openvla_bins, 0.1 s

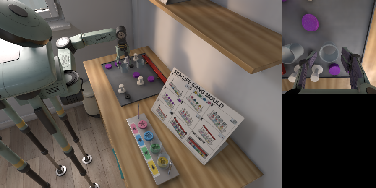R -125 -222 1307, 1 69 72, -92 28 -27, 73. Base. Camera 853, -1 -70 -72

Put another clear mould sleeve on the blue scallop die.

128 131 131 128 128 128 112 128 128 128
